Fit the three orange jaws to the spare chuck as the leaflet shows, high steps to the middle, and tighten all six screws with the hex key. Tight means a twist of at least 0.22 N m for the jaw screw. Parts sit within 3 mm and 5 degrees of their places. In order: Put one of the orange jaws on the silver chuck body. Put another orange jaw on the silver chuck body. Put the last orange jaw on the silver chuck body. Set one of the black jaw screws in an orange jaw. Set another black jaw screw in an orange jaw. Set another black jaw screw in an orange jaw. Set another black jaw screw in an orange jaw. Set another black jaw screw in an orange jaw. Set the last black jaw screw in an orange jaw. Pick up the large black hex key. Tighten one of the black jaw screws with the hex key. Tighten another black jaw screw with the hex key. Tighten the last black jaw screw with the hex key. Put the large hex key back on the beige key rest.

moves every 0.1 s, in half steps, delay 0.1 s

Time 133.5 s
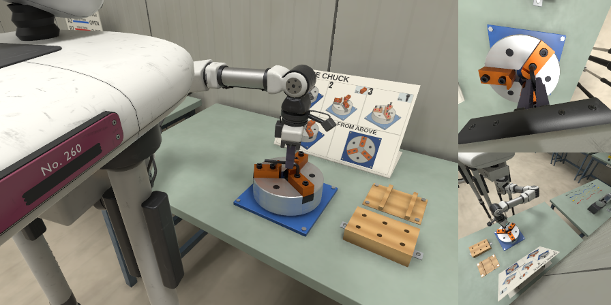C531 R536614427497600500472499404007e455564465

R503476543498486492500
R505488560498482487500
R506500563498484487500
R506508556499486490500
R504510541499490493500
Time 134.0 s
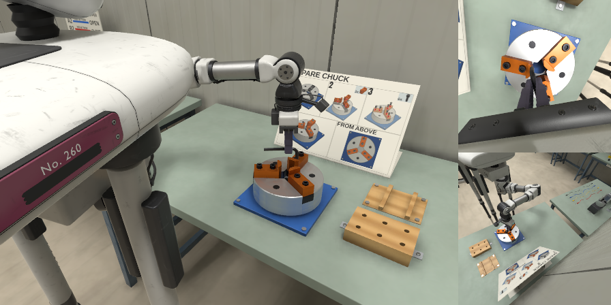C531 R537611441506600499486500401007e447565466

R502508524500494496500
R501504510
R501500503
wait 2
R500500500
hold
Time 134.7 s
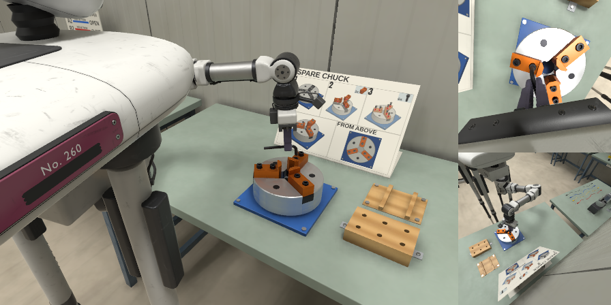C531 R538612444508600499488500401007e445566467

hold
R500504500
R500508500
R500510500
R500510500
R500508500
R498506499
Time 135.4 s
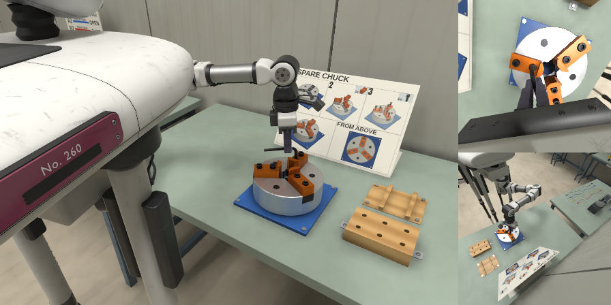C531 R538614444508600499488500401007e445567467

R497504501
R496502503
R496502500
R496502495502498505500
R499500497501490510500
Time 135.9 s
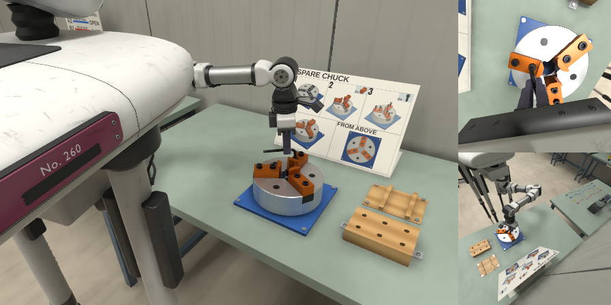C531 R537615444509600499488500401007e444568467

R500500500501488514500
R503500504501506514500
R504502505501522510500
R503502502502512505500
R501502498502494501500
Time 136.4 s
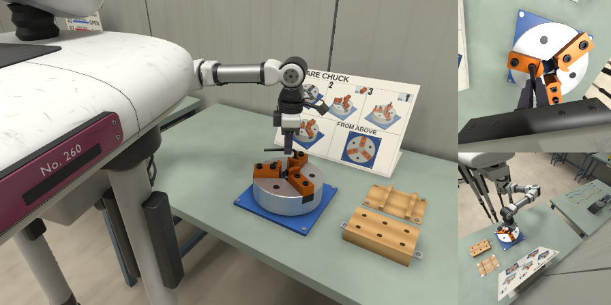C531 R538615444499600500484500401007e451565466

hold
R500502500500496500500
hold
hold
R502500501500500500540
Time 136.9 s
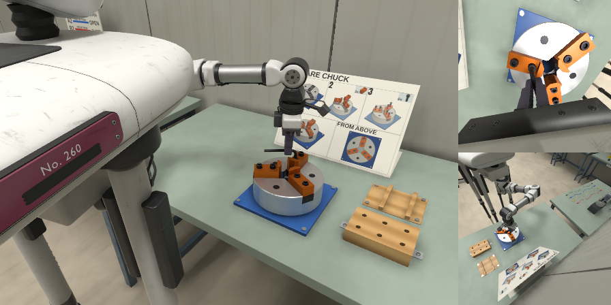C531 R538615444498600500489500401007e451565466

R502500501500500500540
R502500501500500500540
R500500500501500498540
R500500500501500498540
R500500500500500500540
R500500500500500500528
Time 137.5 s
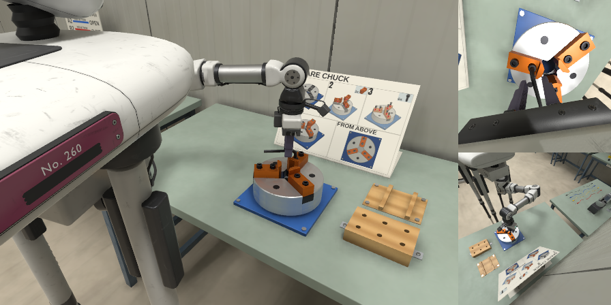C531 R538615444499600500489500401037e450565466

hold
R500500500
hold
R499500502
R491502509499500497500
R482504520
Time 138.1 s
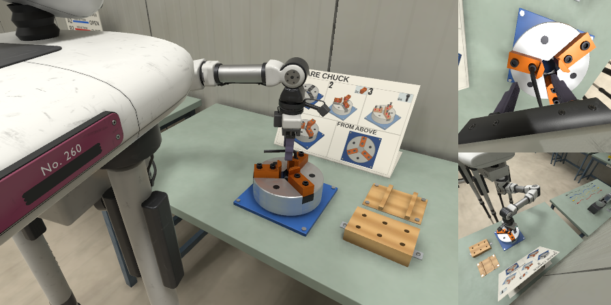C531 R537615445499600500489500401065e449565466

R479504534499500497500
R484502546
R497500558
R515500563
R540502559
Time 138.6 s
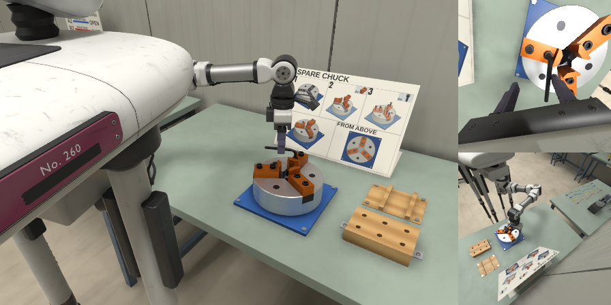C531 R534616456500600500489500401065e444567467

R563502544
R576500515
R577500486
R564500455
R541500434
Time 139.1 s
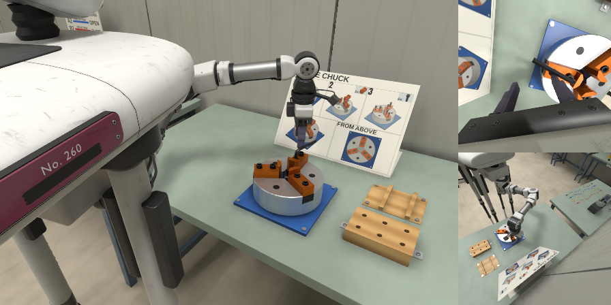C531 R553616459500600500489500401065e462568464

R510500425
R479498427
R451500441e463498509
R432500462e444504515
R424500497
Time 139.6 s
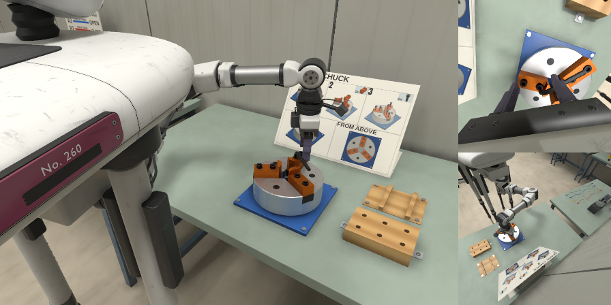C531 R546616443501600501489501401065e458567465

R426500525
R445502554
R470500570
R503500577
R531500572
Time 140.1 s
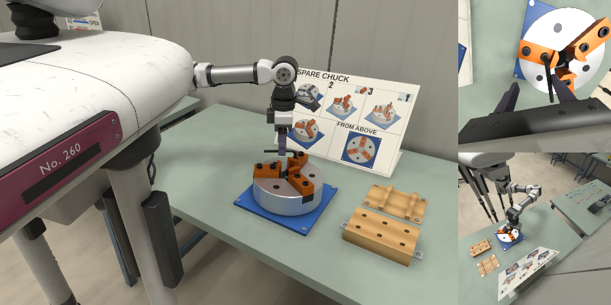C531 R535616456501600500489500401065e445568467

R557500550
R573502525
R578500491
R569500463
R546500438
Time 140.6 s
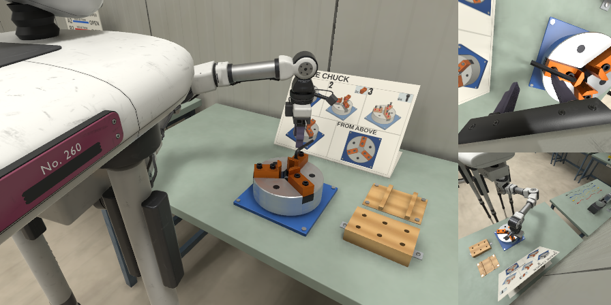C531 R552616460500600500488500401065e462569465

R520500424
R486500423
R458500435
R435500461
R423500487
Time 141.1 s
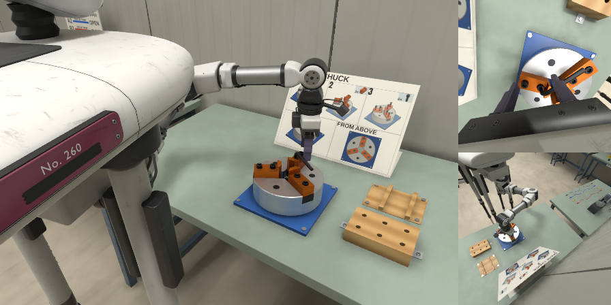C531 R549616444500600500489500401065e462567464

R425500520
R440500547
R467500568e457516508
R494500577
R526502572
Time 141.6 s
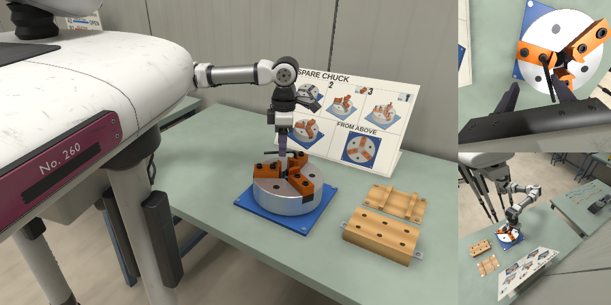C531 R535616455501600500489500401065e445569467

R552502559
R570500530
R578500500
R570500468
R554500443
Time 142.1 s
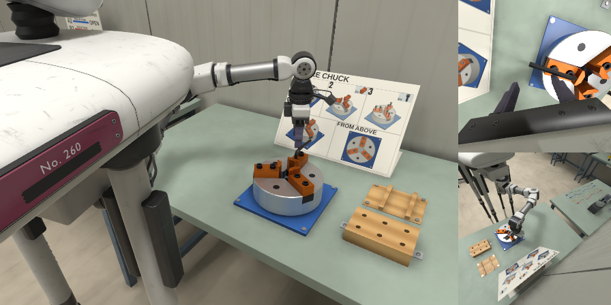C531 R551616460500600500488499401065e461569465

R524500429
R493500423
R462500433
R440500451
R426500481
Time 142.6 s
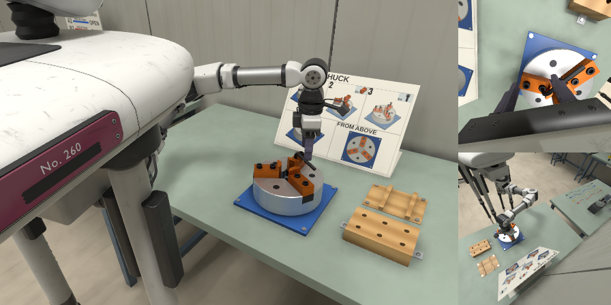C531 R550616444500600500489500401065e462568465

R422498512
R434500544
R457500565
R489500577
R518500574
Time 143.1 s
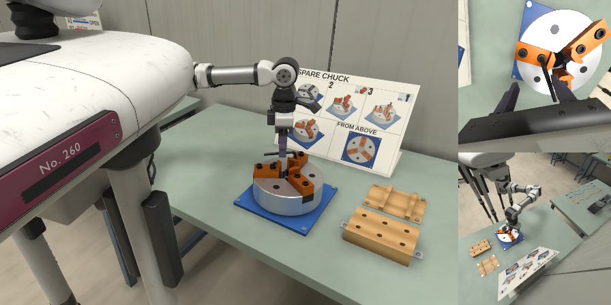C531 R534616453501600500489500401065e445568467

R548502559
R568502538
R577500506
R574500477
R557500447e558502486
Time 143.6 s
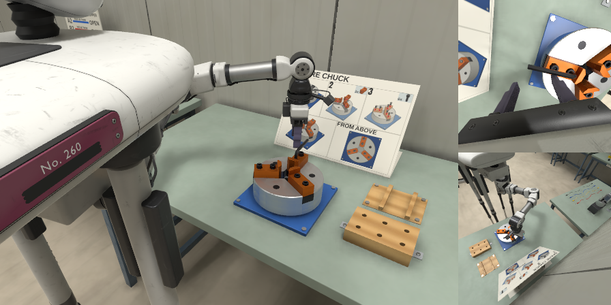C531 R551617461500600499489499401065e460569465

R533500429e537504491
R499500424
R471500429
R444500448
R427500471
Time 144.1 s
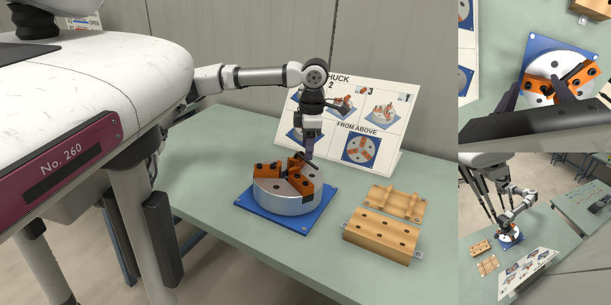C531 R549617444500600501489501401065e460568465

R427500500
R436500524
R455500536
R471500539
R485500535
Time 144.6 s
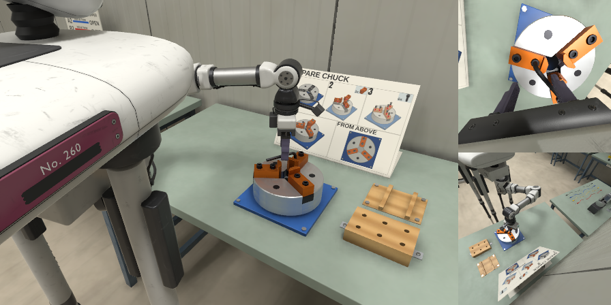C531 R534617449501600500489500401065e445569467

R491500532
R497500526
R499500522
R501502519
R500502516
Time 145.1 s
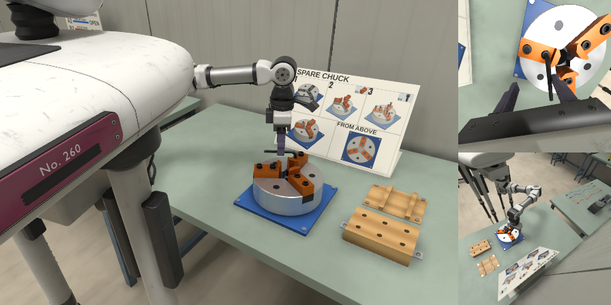C531 R534616454500600499488499401067e444570468

R501502514
hold
hold
hold
R503502504503502499491
R507502495503506499476
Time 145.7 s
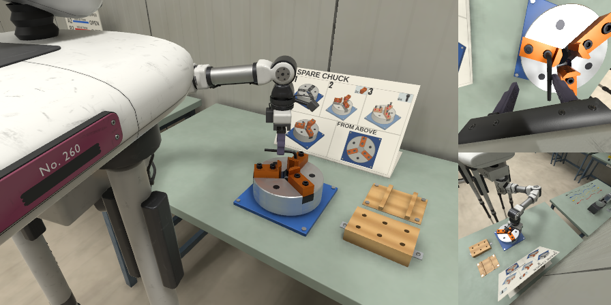C531 R534616454500600499487499401066e444570468

R512502482503514499500
R518502469503518499469
R519502470503518499500
R518504476503514499495
R511502481502510501500
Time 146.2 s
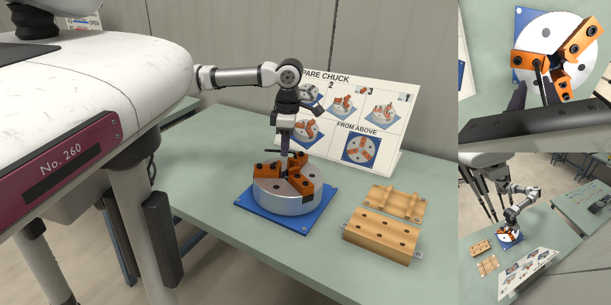C531 R537617447500600500473500404030e449570467

R505498487500506500500
hold
R501500498
R501500498500502500470
hold
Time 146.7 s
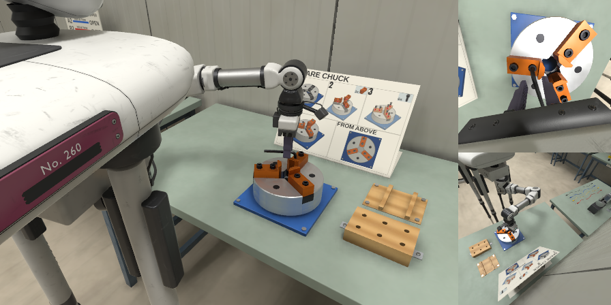C531 R538617446500600500470500404023e450570467

hold
hold
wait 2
R500500500501498503500
R500496500502498505500
R500486500502498505500
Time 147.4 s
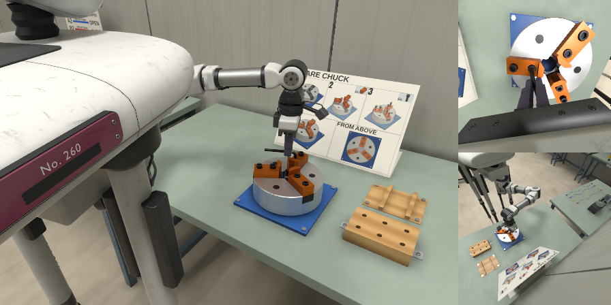C531 R538617445499600500471500404007e451569467

R502478501502498501500
R509478509500492496500
R514482519498486492500
R520490525496480486500
R521496528497478485500
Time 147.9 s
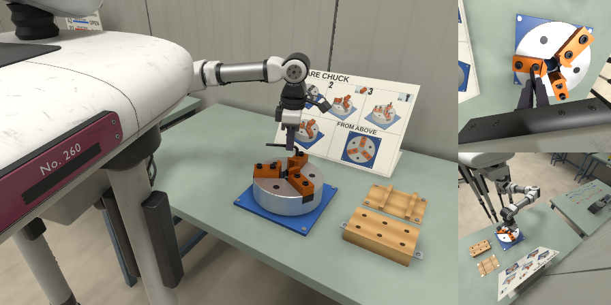C531 R540612447500600500476500403007e452567466

R518498521500484488500
R511500513499490493500
hold
R501500503
hold
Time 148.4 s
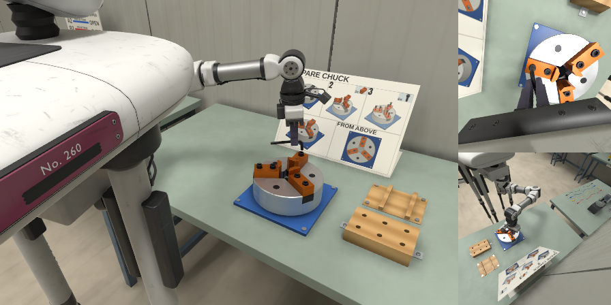C531 R543612452509600499489500401007e449569467

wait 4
R498502499
R499506497
R501508498
R500510500
R500510500
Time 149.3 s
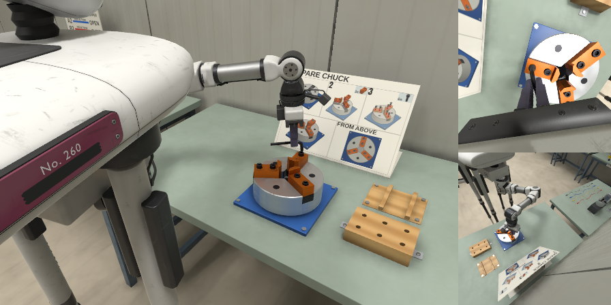C531 R543613452509600499489500401007e449569467

R497508501
R496504503
R496502503
R497502498501500503500
R496500495502498505500
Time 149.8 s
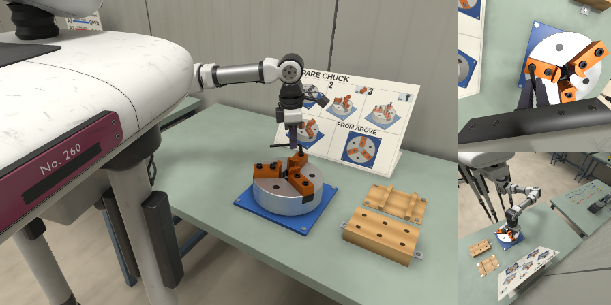C531 R543615452509600499489500401007e449570467

R497500496501492510500
R498498499501490514500
R501500503501506514500
R503500504500522512500
R502502501501512507500
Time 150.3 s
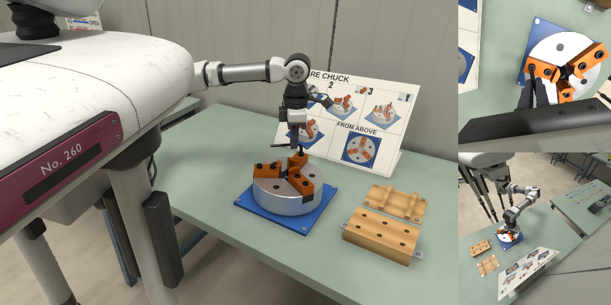C531 R543614452501600500490500400007e453568466

R501504498501494503500
hold
R500500500500496500500
hold
hold
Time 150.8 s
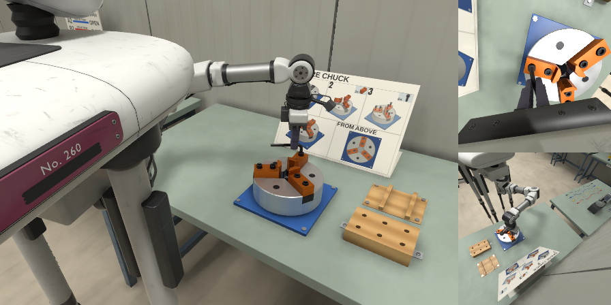C531 R543615452498600500489500401007e455567466

R500500500500500500540
R500500500500500500540
R500500500500500500540
R500500500500500500540
R500500500500500500540
R500500500500500500540
R500500500500500500531
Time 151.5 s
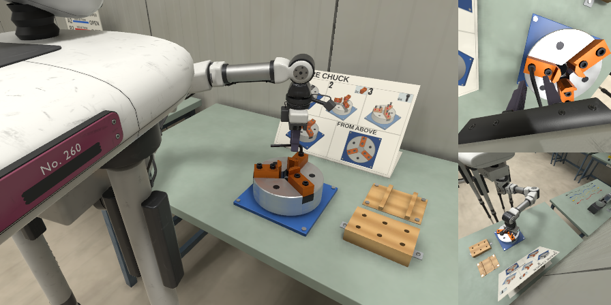C531 R543615452498600500489500401041e455567466

hold
hold
hold
R499500502
R491502509499500497500
